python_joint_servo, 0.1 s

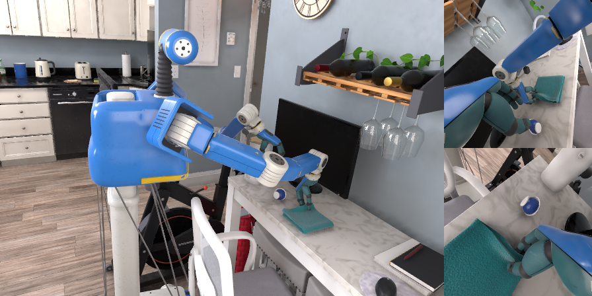R joints 61 32 -55 56 73 -82 -65, 646 -182 942, 5 -50 -87, -9 86 -50, 12, tips 16 32 125, 21 58 126, 4 60 125. L joints 50 13 -40 116 23 -102 41, 499 -84 1133, 8 -4 -100, -89 45 -9, 33, tips 15 -23 124, 21 -70 125, 4 -71 125. Torso joints 730. Base. Camera -120 -1244 1654, 30 89 -35, 95 -30 6
right.servo_j([1.068, 0.551, -0.968, 0.982, 1.277, -1.433, -1.130])
right.gripper.move(0.012)
right.move_thumb(0.016, 0.032, 0.125)
right.move_index(0.021, 0.058, 0.126)
right.move_middle(0.004, 0.060, 0.125)
left.servo_j([0.870, 0.220, -0.692, 2.027, 0.410, -1.776, 0.721])
left.gripper.move(0.033)
left.move_thumb(0.015, -0.023, 0.124)
left.move_index(0.021, -0.070, 0.125)
left.move_middle(0.004, -0.071, 0.125)
torso.move(0.730)
base.move(0.000, 0.000, 0.000)

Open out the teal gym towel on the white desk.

right.servo_j([1.068, 0.543, -0.970, 0.977, 1.274, -1.430, -1.127])
right.gripper.move(0.000)
right.move_thumb(0.016, 0.037, 0.125)
right.move_index(0.021, 0.052, 0.126)
right.move_middle(0.004, 0.055, 0.125)
left.gripper.move(0.032)
